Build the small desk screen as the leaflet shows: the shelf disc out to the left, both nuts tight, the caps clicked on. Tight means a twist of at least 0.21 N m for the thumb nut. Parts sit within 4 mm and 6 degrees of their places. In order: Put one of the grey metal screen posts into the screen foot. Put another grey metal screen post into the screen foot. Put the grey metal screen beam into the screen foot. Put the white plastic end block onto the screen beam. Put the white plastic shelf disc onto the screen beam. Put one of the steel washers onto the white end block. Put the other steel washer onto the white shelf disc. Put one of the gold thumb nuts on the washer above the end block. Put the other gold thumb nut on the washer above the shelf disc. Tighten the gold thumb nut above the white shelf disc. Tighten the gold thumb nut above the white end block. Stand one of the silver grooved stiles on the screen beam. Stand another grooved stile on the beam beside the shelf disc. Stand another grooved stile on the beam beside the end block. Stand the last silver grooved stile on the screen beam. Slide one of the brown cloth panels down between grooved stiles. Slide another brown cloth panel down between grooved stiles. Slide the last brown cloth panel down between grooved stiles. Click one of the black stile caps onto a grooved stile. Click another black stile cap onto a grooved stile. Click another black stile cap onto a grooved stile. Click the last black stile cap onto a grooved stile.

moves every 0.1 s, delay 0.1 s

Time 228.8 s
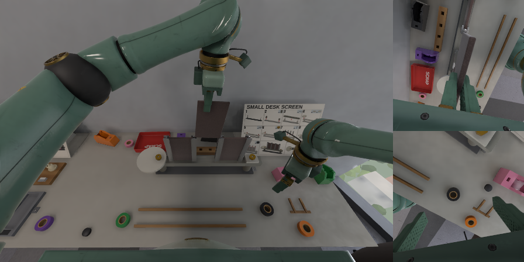C547 R576612300500600500570500571110e634542259 L509564335495600500500500400007e447529309 E500547

L498504500500500499500
L497504499500500498500
L497504499500500498500
L497503500500500498500
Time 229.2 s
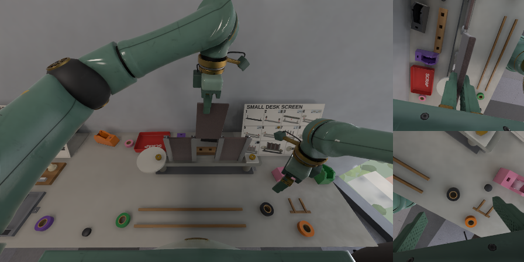C547 R576612300500600500570500571110e634542259 L508566335496600501500501400007e445531310 E500547

hold
hold
L500499499
hold
L499503499
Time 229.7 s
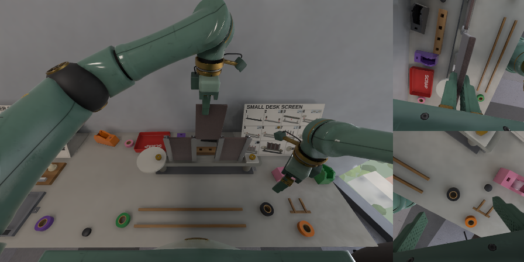C547 R576612300500600500570500571110e634542259 L507567335498600501500501400007e444533310 E500547

L498511499500500498500
L498521499
L498530500
L500536499
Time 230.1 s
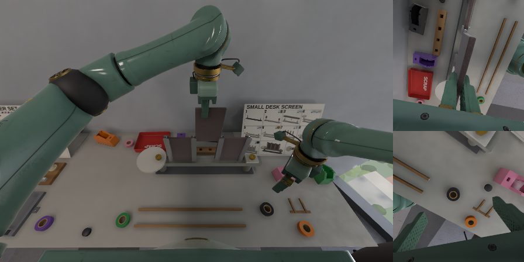C547 R576612300500600500570500571110e634542259 L507572335500600501500501400007e442537310 E500547

L500541499e498536497
L500543499
L500543499
L500541499
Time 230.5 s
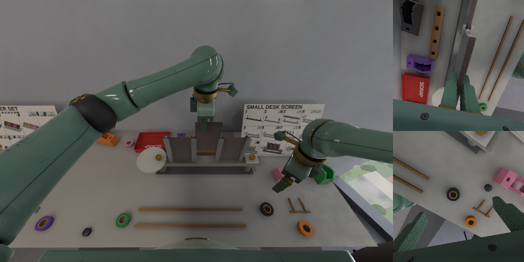C547 R576612300500600500570500571110e634542259 L507586335500600500500500400007e441551309 E500547

L500537499
L500530499
L500521499
L500512499e501513496
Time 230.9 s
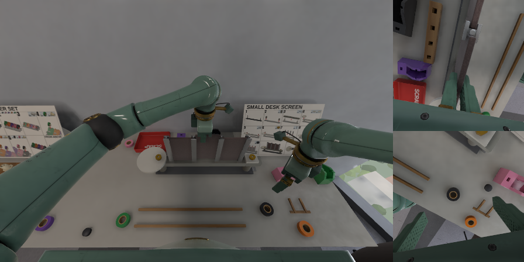C547 R576612300500600500570500571110e634542259 L507603335500600500500500400007e442562307 E500547

L500505499
hold
hold
L500500499500500500515
